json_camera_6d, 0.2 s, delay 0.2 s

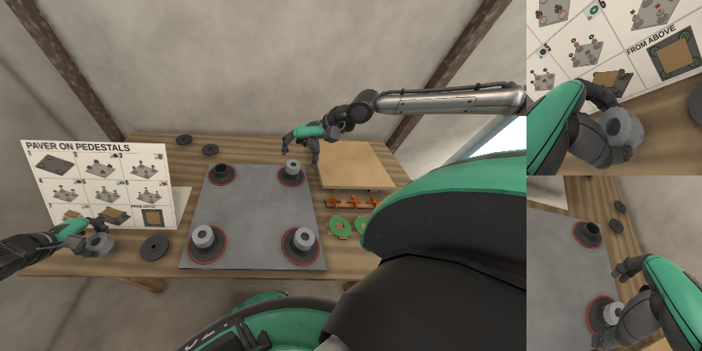R 112 -57 547, -4 66 75, -79 -48 38, 84, tips 15 -3 124, 24 96 125, 6 96 125, -10 40 66, -22 39 59. L -484 195 514, -3 66 75, 25 73 -64, 50, tips 15 -13 124, 24 -77 125, 6 -78 125, -10 -40 59, -21 -40 53. Base. Head -28 45. Camera 583, 3 -67 -75
{"right": {"position": [0.112, -0.057, 0.547], "rotation": [-0.609, 0.576, -0.545, -0.792, -0.475, 0.382], "gripper": 0.084, "thumb": [0.015, -0.003, 0.124], "index": [0.024, 0.096, 0.125], "middle": [0.006, 0.096, 0.125], "ring": [-0.010, 0.040, 0.066], "little": [-0.022, 0.039, 0.059]}, "left": {"position": [-0.484, 0.195, 0.514], "rotation": [0.968, -0.168, 0.184, 0.248, 0.731, -0.636], "gripper": 0.050, "thumb": [0.015, -0.013, 0.124], "index": [0.024, -0.077, 0.125], "middle": [0.006, -0.078, 0.125], "ring": [-0.010, -0.040, 0.059], "little": [-0.021, -0.040, 0.053]}, "base": [0.000, 0.000, 0.000], "head": [-0.487, 0.785]}

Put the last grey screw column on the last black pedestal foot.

{"right": {"position": [0.112, -0.057, 0.546], "rotation": [-0.609, 0.576, -0.545, -0.792, -0.475, 0.382], "gripper": 0.085, "thumb": [0.015, -0.003, 0.124], "index": [0.024, 0.096, 0.125], "middle": [0.006, 0.097, 0.125], "ring": [-0.010, 0.041, 0.065], "little": [-0.021, 0.039, 0.059]}, "left": {"position": [-0.471, 0.157, 0.472], "rotation": [0.964, -0.178, 0.199, 0.265, 0.722, -0.639], "gripper": 0.035, "thumb": [0.017, -0.047, 0.116], "index": [0.022, -0.060, 0.122], "middle": [0.006, -0.061, 0.121], "ring": [-0.010, -0.041, 0.057], "little": [-0.021, -0.041, 0.052]}, "base": [0.000, 0.000, 0.000], "head": [-0.486, 0.785]}
